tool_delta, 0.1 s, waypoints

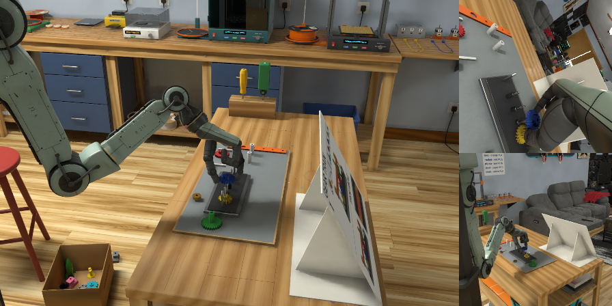R 0 653 1094, 10 92 -37, 98 -2 21, 25, tips 20 26 148, 19 87 149, 8 54 75, -13 51 68. Base. Camera 740, 1 47 88, 100 -1 0

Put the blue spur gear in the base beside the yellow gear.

R502500500500499499485t501511498i501489498m500500500r500500500 B500500500
